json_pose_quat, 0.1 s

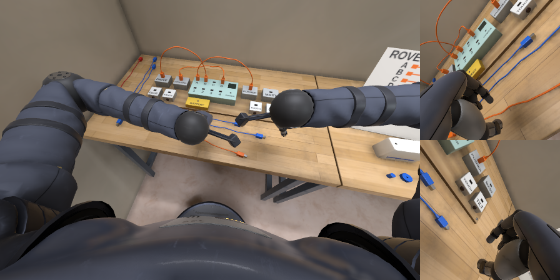R 417 -211 908, -4 -44 -90, 100 -8 -1, 17, tips 15 25 125, 15 70 125, 6 43 74, -10 40 66, -22 39 60. L 408 59 847, 5 17 -98, -98 18 -2, 17, tips 15 -24 124, 15 -69 125, 6 -44 74, -10 -40 66, -22 -39 60. Base. Camera 118 6 1298, 51 4 -86, 8 -100 0
{"right": {"position": [0.417, -0.211, 0.908], "rotation": [0.151, 0.716, 0.660, -0.170], "gripper": 0.017, "thumb": [0.015, 0.025, 0.125], "index": [0.015, 0.070, 0.125], "middle": [0.006, 0.043, 0.074], "ring": [-0.010, 0.040, 0.066], "little": [-0.022, 0.039, 0.060]}, "left": {"position": [0.408, 0.059, 0.847], "rotation": [0.075, -0.637, 0.765, 0.049], "gripper": 0.017, "thumb": [0.015, -0.024, 0.124], "index": [0.015, -0.069, 0.125], "middle": [0.006, -0.044, 0.074], "ring": [-0.010, -0.040, 0.066], "little": [-0.022, -0.039, 0.060]}, "base": [0.000, 0.000, 0.000]}

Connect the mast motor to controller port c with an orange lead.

{"right": {"position": [0.399, -0.207, 0.894], "rotation": [0.167, 0.716, 0.649, -0.196], "index": [0.015, 0.069, 0.125], "little": [-0.021, 0.039, 0.060]}, "left": {"position": [0.431, 0.106, 0.853], "rotation": [0.109, -0.624, 0.770, 0.072], "ring": [-0.010, -0.040, 0.065], "little": [-0.021, -0.039, 0.060]}}
